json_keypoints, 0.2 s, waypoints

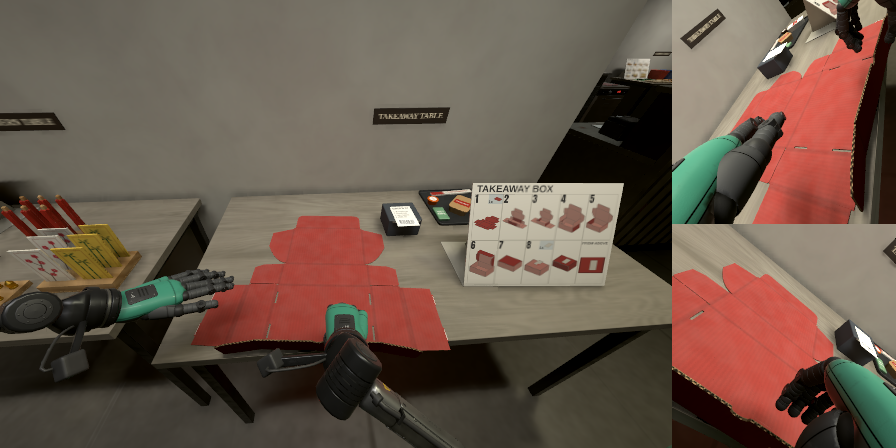R 349 -31 874, 13 -1 -99, 99 -10 13, 37, tips 15 23 123, 21 74 125, 4 76 125, -12 76 122, -27 78 109. L 398 266 902, 12 -13 -98, -63 76 -18, 29, tips 56 -104 75, 27 -144 97, 4 -152 104, -18 -145 97, -40 -123 85. Base. Head -5 35. Camera 119 -7 1366, 77 -7 -63, -9 -100 1
{"right": {"points": [333.3, -29.5, 993.4, 320.5, -28.5, 870.7, 376.7, -34.1, 878.0], "thumb": [15.3, 23.3, 123.4], "index": [20.7, 74.2, 125.0], "middle": [4.1, 76.2, 124.5], "ring": [-12.2, 76.0, 121.6], "little": [-27.5, 78.0, 109.3]}, "left": {"points": [383.9, 282.2, 1020.3, 382.5, 284.9, 897.8, 413.2, 247.6, 906.5], "thumb": [55.8, -103.6, 74.5], "index": [26.8, -143.6, 96.7], "middle": [4.1, -151.7, 104.5], "ring": [-17.7, -144.9, 97.4], "little": [-39.7, -122.5, 85.1]}, "base": [0.0, 0.0, 0.000], "head": [-0.086, 0.612]}

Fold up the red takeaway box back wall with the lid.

{"right": {"points": [335.0, -29.7, 962.6, 324.2, -28.9, 840.3, 375.7, -33.5, 846.8], "thumb": [15.4, 24.0, 123.7], "index": [20.7, 69.5, 125.1], "middle": [4.1, 72.2, 124.5], "ring": [-12.2, 71.0, 121.6], "little": [-27.5, 71.7, 109.3]}, "left": {"points": [384.8, 282.4, 1019.4, 382.9, 285.0, 896.9, 414.5, 247.1, 905.8], "thumb": [55.9, -103.5, 74.5], "index": [26.5, -143.3, 96.3], "middle": [4.1, -153.6, 101.4], "ring": [-17.6, -145.1, 97.2]}, "base": [0.0, -0.4, 0.000], "head": [-0.083, 0.612]}
